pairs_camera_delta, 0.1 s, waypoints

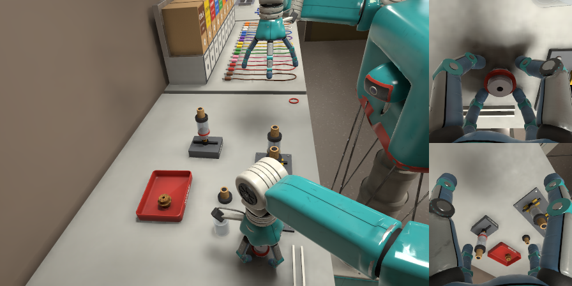R 159 -230 749, 10 77 63, -16 63 -76, 126, tips 0 -73 123, 72 0 123, 0 72 123, -72 0 123. L 102 232 569, 10 77 63, -53 -49 69, 54, tips 0 33 123, 34 0 123, 0 -34 123, -34 0 123. Base. Camera 564, -10 -77 -63

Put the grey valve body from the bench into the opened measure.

R: position x=-1 y=-1 z=+0 | L: position x=+0 y=+0 z=+0 grip=-19 thumb thumb_x=+0 thumb_y=-12 thumb_z=+0 index index_x=-12 index_y=+0 index_z=+0 middle middle_x=+0 middle_y=+12 middle_z=+0 ring ring_x=+12 ring_y=+0 ring_z=+0 | base forward=+0 left=+0 turn_left=+0.0
